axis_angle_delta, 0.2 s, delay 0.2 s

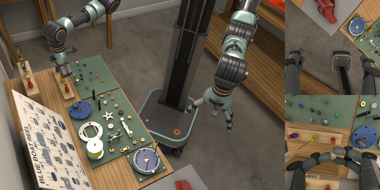R 562 -442 140, 0 0 -100, 47 88 0, 4, tips 0 -12 129, 12 9 130, -12 9 130. L 657 237 311, 0 0 -100, 0 -100 0, 126, tips 0 75 145, 12 -74 147, -12 -74 147. Base. Camera 1242 185 1007, -63 -21 -75, -39 92 7

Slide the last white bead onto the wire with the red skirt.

right position: 0.0 0.0 -0.6; gripper: 0.0; thumb: 0.0 0.2 -0.1; index: 0.0 -0.1 0.0; middle: 0.0 -0.2 -0.1
left position: 0.0 0.0 0.0; rotation: -0.51 -0.86 -0.05 0.1
